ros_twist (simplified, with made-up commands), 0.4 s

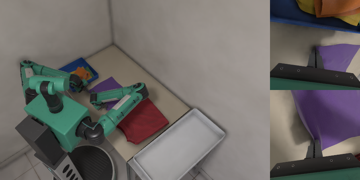R 426 -11 27, 38 -5 -92, 88 -29 38, 2. L 475 214 25, 32 -18 -93, 88 -29 36, 2. Base. Camera -304 -755 1543, 52 33 -79, 53 -85 0

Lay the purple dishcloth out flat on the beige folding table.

right_twist: {linear: {x: -0.015, y: 0.004, z: -0.005}, angular: {x: 0.00, y: 0.00, z: 0.00}}
right_gripper: {position: 0.005}
left_twist: {linear: {x: -0.002, y: -0.003, z: -0.006}, angular: {x: 0.05, y: 0.09, z: 0.00}}
left_gripper: {position: 0.000}
cmd_vel: {linear: {x: 0.000, y: 0.000}, angular: {z: 0.000}}
